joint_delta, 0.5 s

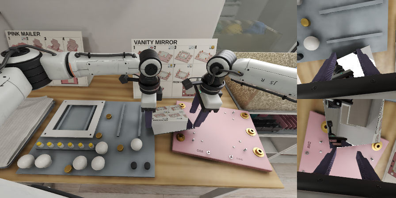R joints 87 25 -94 86 -92 83 -42, 502 -99 64, 1 2 -100, 97 23 1, 60. L joints 84 27 -91 96 86 -88 -9, 454 91 63, -2 0 -100, 98 20 -2, 61. Torso joints 302. Base. Camera 148 20 511, 67 16 -73, 23 -97 0

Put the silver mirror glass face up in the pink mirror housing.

R498553504517510502464501 L497436511459486514538499 B500500500
